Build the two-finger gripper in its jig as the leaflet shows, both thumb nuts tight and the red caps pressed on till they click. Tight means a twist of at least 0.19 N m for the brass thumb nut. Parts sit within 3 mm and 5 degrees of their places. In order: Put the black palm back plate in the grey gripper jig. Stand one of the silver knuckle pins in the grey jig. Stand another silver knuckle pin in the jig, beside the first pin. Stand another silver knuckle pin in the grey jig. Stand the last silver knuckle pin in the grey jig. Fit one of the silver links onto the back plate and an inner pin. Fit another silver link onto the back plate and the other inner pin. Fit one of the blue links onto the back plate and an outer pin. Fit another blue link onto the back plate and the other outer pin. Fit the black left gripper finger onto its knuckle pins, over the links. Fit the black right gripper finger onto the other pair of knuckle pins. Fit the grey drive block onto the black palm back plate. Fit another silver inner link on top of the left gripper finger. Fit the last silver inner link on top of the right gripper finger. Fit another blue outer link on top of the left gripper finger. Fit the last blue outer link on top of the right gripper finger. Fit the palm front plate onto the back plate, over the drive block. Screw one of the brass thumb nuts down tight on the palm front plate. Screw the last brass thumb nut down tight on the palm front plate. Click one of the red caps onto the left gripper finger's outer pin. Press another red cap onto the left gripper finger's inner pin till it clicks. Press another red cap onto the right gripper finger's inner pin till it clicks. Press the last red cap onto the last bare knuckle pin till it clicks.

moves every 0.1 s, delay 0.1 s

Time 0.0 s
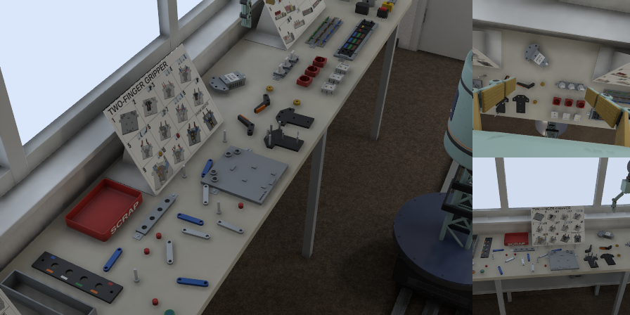C541 R525762744500600500547500588176e612604712

hold
R503500498
R508500496
R516500491
R525500487
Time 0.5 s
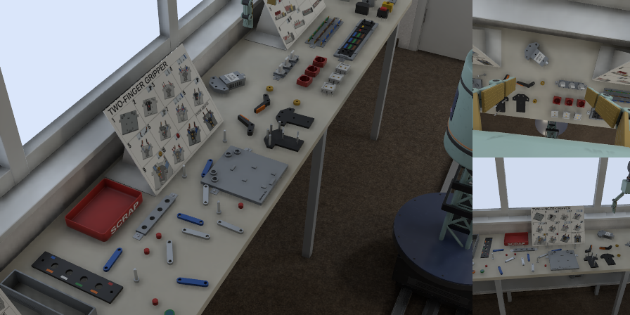C541 R527762743500600500547500588176e613604712

R525500486
R518498490
R509500495
hold
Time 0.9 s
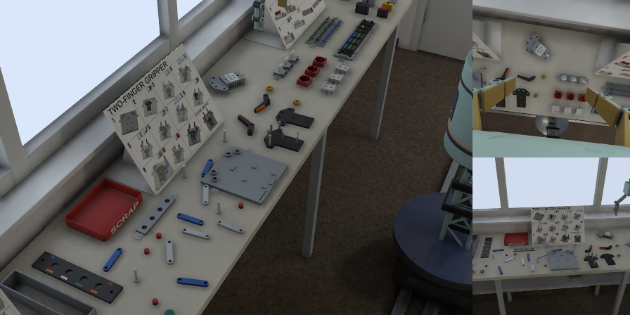C541 R535762738499600500547500588176e619598709

hold
hold
hold
B500503500
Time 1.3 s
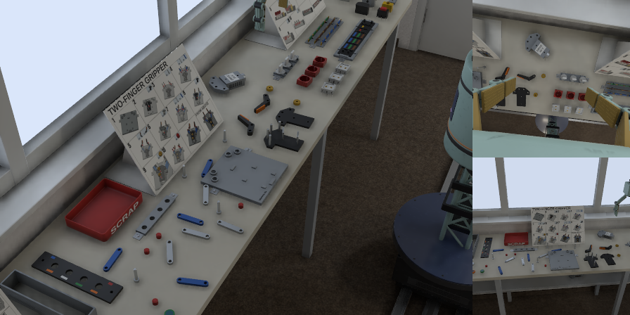C541 R536762738500600500547500588176e619598708

B500510500
B500520500
B500530500
B500539501
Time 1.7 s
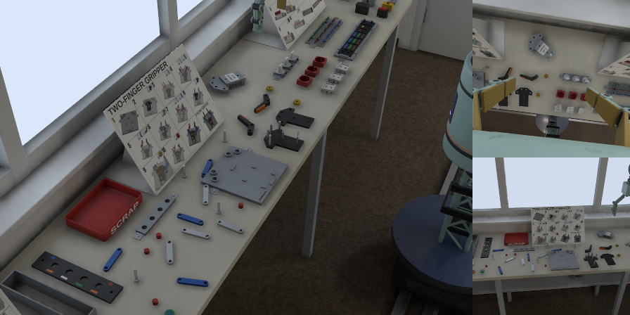C541 R533762733500600500547500588176e617598705

B500548501
B500555501
B500561500
B500564500
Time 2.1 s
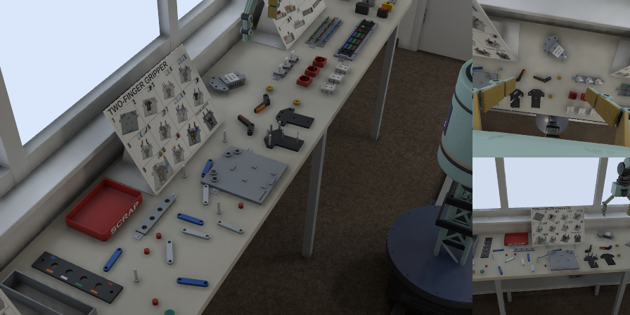C541 R524762715500600500547500588176e608598689

B500567501
B500568501
B501567501
B501565501
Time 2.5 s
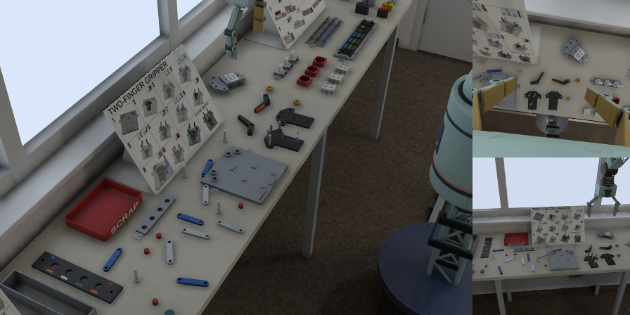C541 R510762690500600500547500588176e595598665

B500561501
B500556500
B500550500
B500542500
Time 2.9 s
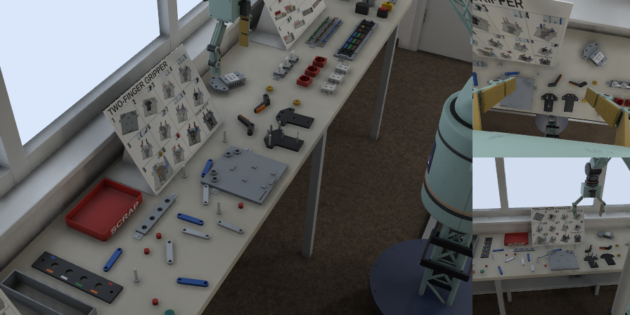C541 R498762668500600500547500588176e583598642

B500533501
B501523501
B500513500
hold
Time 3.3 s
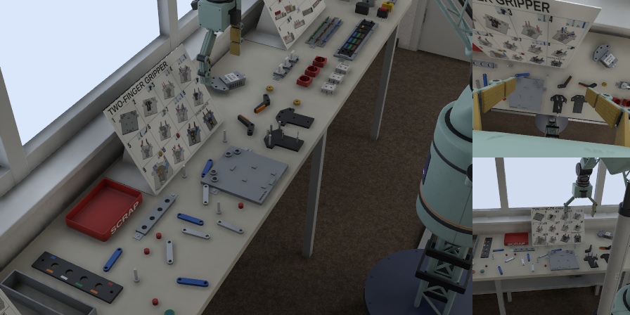C541 R492762657500600501547499588176e576598629

hold
hold
hold
hold
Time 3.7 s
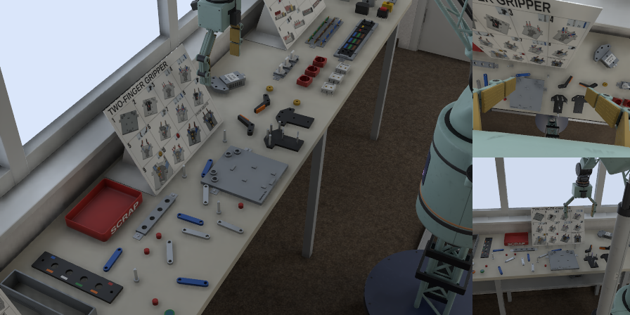C541 R493762657500600500547500588176e575598628

hold
R503502500500500500460
R507505499500500500460
R518514497500500500460
R530523495500500500460
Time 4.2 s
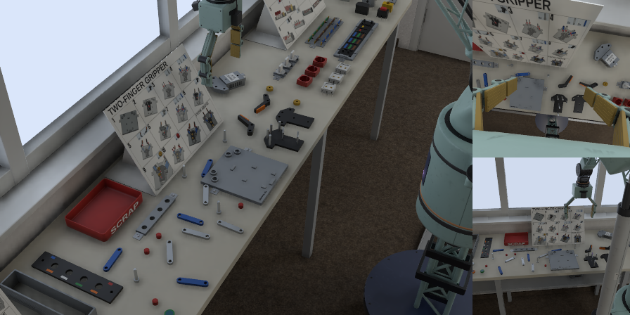C541 R494763656500600500547500588164e576598628

R543532493500499500460
R551538492500499500460
R556541492500499500460
R557542492500500500467
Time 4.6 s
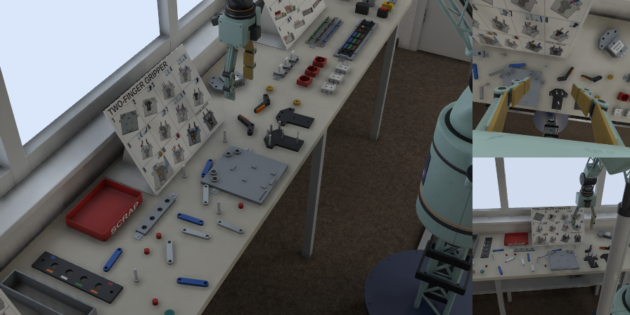C541 R509775654500600500546500589107e577597629

R557541492500500499500
R555541491
R550537492500499498500
R544532493
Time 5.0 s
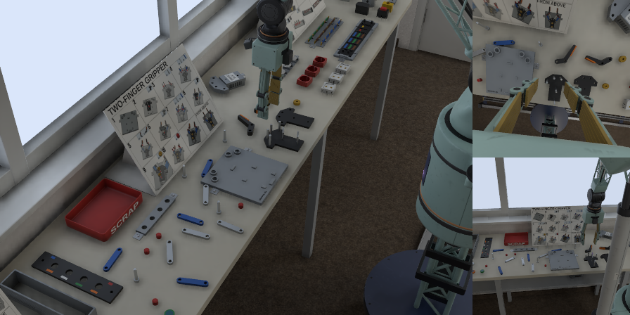C541 R533793650499600500546500589074e576599633

R533524495
R521515497
R510507498
hold
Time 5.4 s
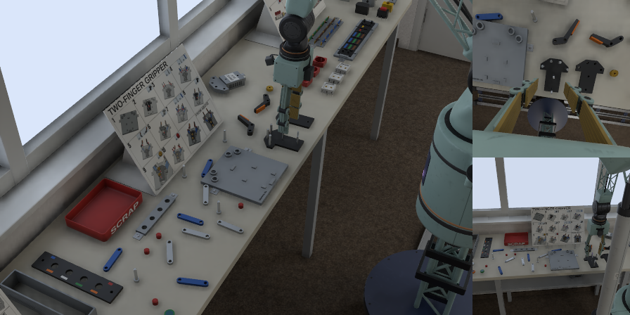C541 R547803648499600500545500589074e572603637

hold
hold
hold
hold
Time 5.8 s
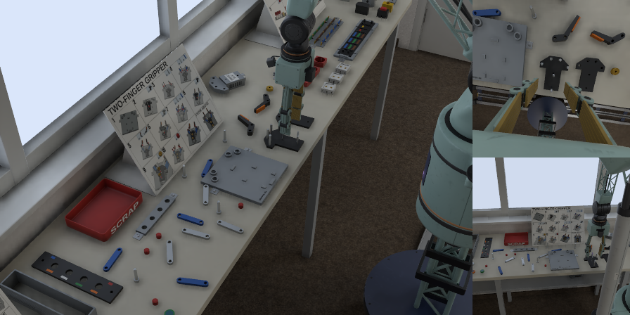C541 R548804647500600500545500589074e572604637

hold
R499501502500499500500
R499503505
R499509504
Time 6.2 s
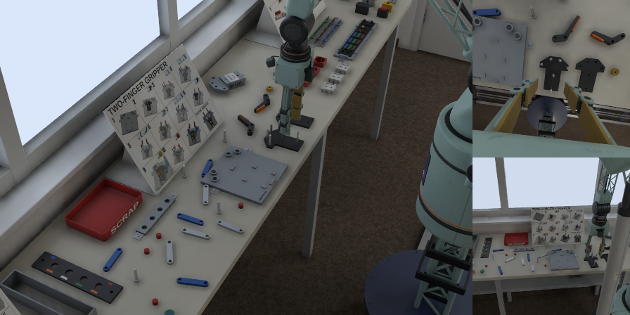C541 R547804648500600500544500590074e572604637

R499517502
R499524500
R500528500
R500528500
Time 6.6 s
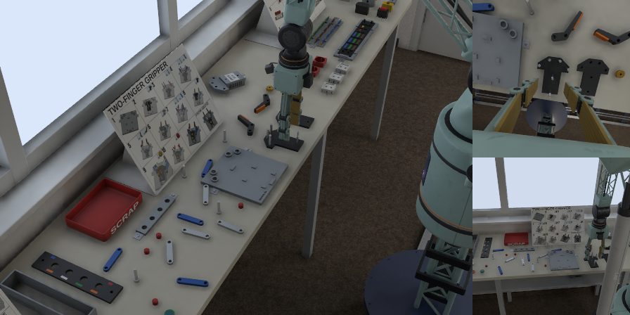C541 R547812649501600500544500590074e567610640

R501527500
R500520500
R500513500500500501500
R500507500
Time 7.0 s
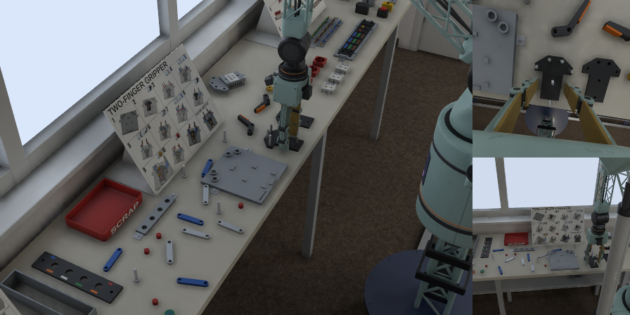C541 R547821649501600500544500590074e559619643

R500505500
R499503500
hold
hold
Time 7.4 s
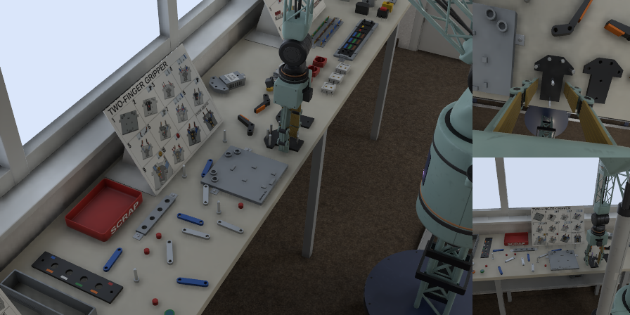C541 R547823649500600500544500590074e558621644

R500502501
R500501501
R499499500
R499498500
R500498500500500500460
R500499500500500500460
R500500500500500500460
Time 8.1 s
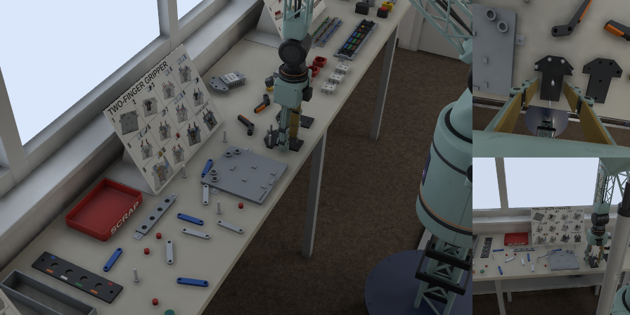C541 R547822649500600500544500590074e558620644

R500500500500500500460
R500500500500500500490
R500500500500500500490
R500500500500500500490
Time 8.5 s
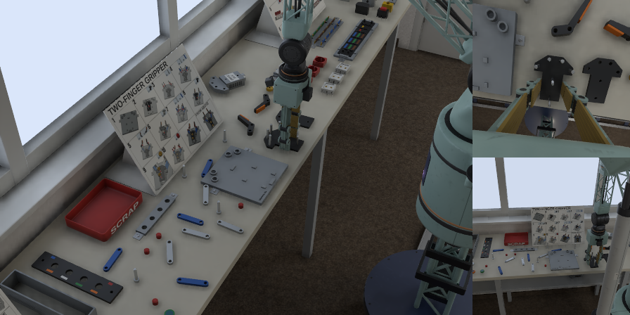C541 R547822649500600500544500590055e558620644

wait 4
R500494500
R500488500
R499478497
R496472493
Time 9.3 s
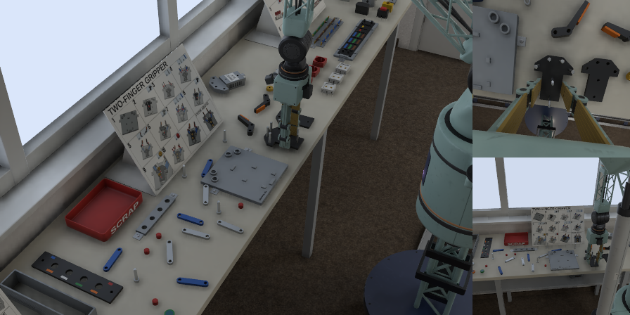C541 R547819649500600500544500590055e560618643

R488476481
R480487468500501500500
R471498455
R467500446499501500500
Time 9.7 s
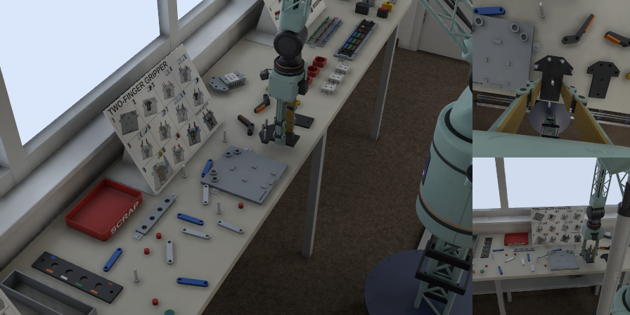C541 R541811639500600501545499589055e563611634

R464500441499501501500
R464501441499502501500
R468502447
R474505457
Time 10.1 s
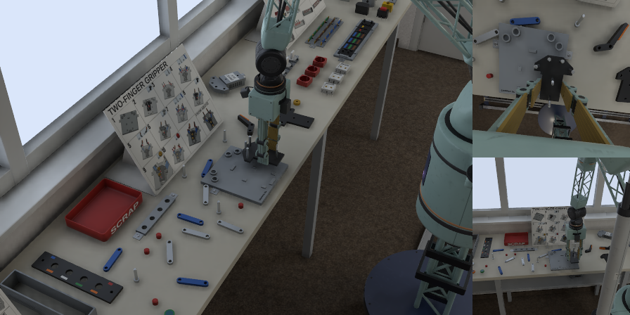C541 R527812617502600502547497588055e556613613

R483508471
R490510483497501502500
R496508493
hold
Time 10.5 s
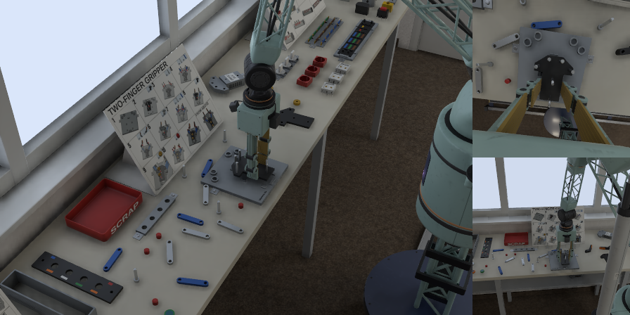C541 R520815606501600501548499588055e551616603

hold
hold
hold
hold
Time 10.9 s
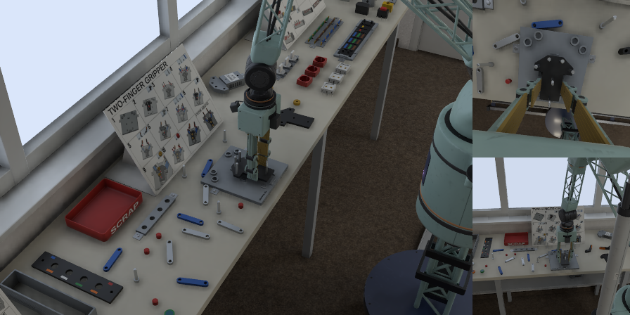C541 R520815606500600500548500588055e551617604

hold
R500501499
R501503498
R501505498500499500500
R501505498
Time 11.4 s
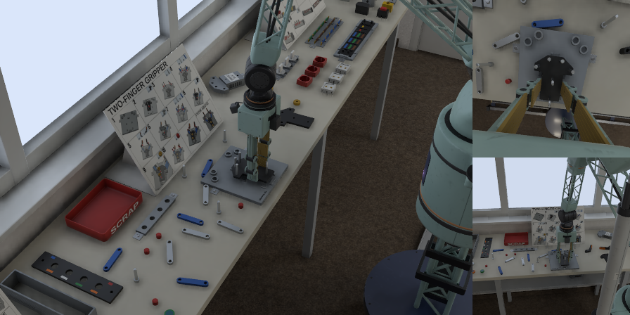C541 R520816605500600500548500588055e551617603

R500505499
R500504499
R500504500
hold
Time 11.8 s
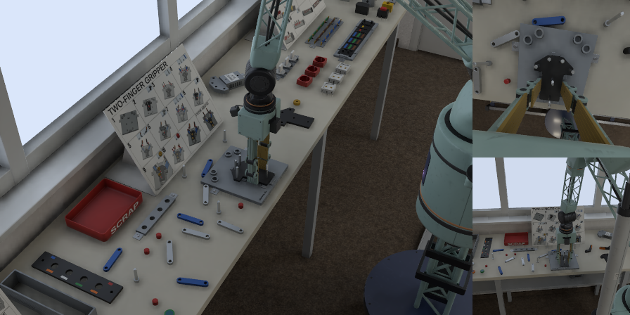C541 R520819605501600500547500588055e549619603

R500501500
hold
R500500500
hold
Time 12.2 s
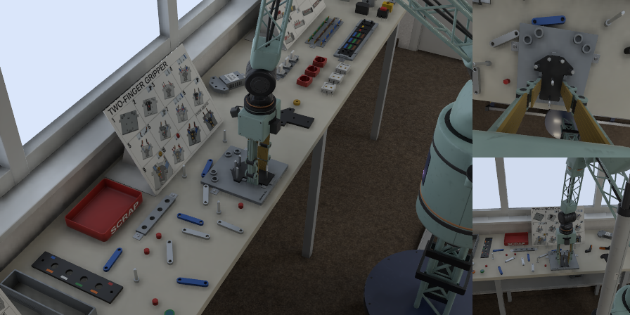C541 R520819605500600500547500588055e548620603

hold
R500501500500500500511
hold
hold
hold
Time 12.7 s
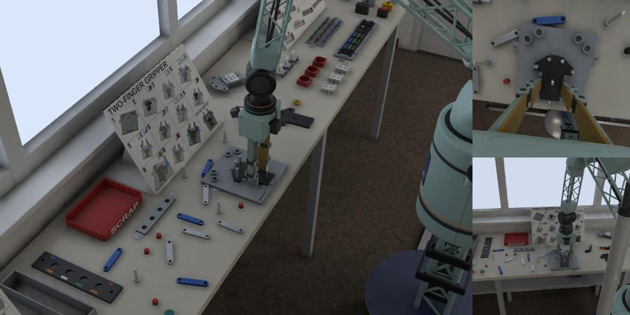C541 R520819605500600500547500588060e548620603

hold
hold
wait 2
R500497500
R500493500
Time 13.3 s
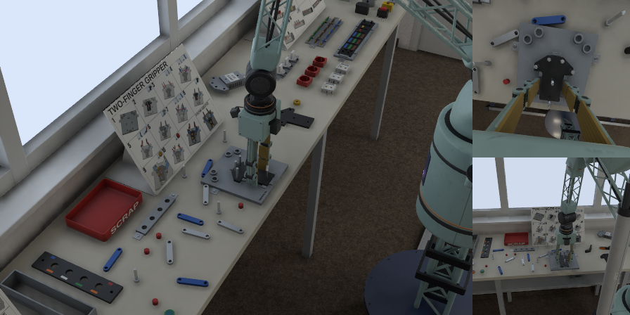C541 R520819605500600500547500588066e548620603

R500483500
R500470500
R500462500
R500463500
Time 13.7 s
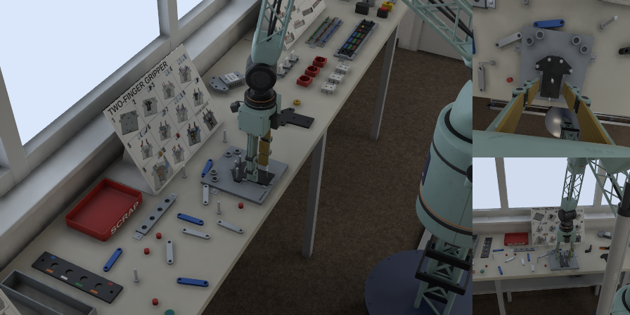C541 R520813605500600500547500588066e553615603

R498474502
R497486505
R492497515500500499460
R485503527
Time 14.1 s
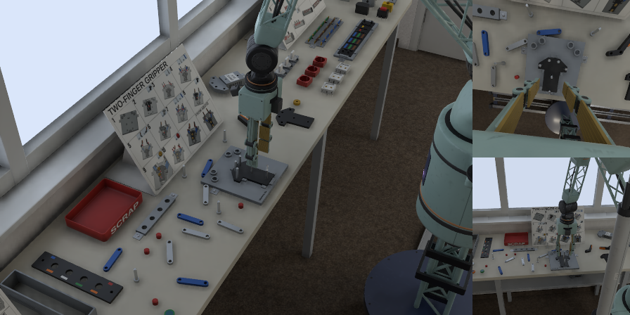C541 R520801606500600500547500588066e561606603

R478506540
R471509550
R468510556
R467509559
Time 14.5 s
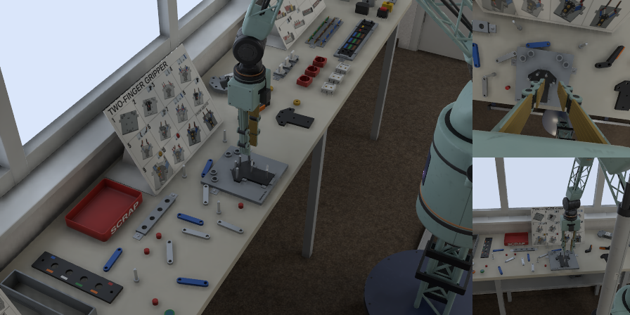C541 R512803621501600499547500588030e558610613

R469508555
R473508548
R479507537502501502500
R486504524
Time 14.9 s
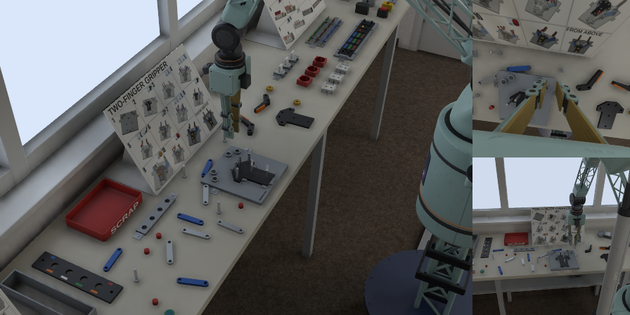C541 R499806643502600498547501588026e554619629

R492502513
R497501505
hold
hold
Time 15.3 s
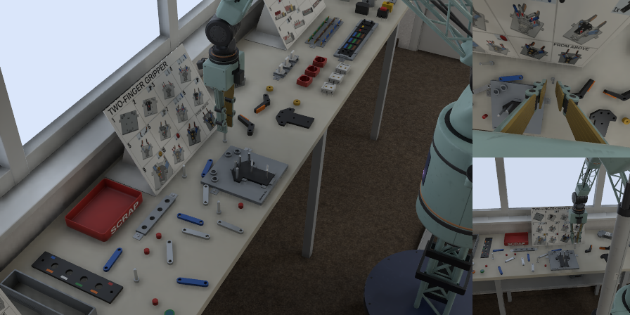C541 R496808650501600499548501588026e553622633

hold
hold
hold
hold
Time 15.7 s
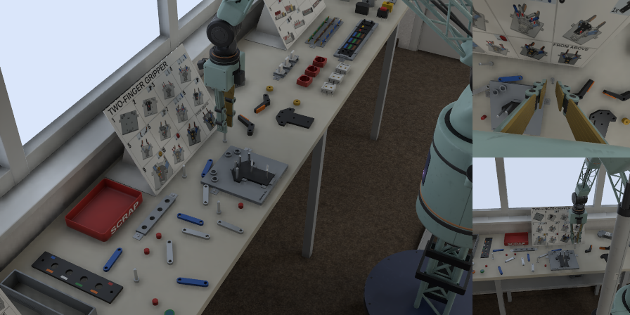C541 R496808650500600500548500588026e553621632

R499500502
R499501503
R499505503
R500510502
R500515501
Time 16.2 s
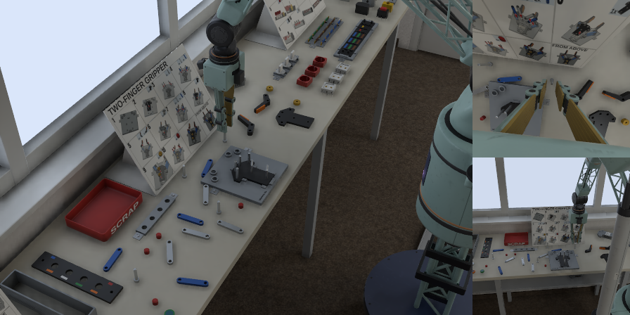C541 R495808651500600500548500588026e552622633

R500517500
R499513500
R499507500
R500502500
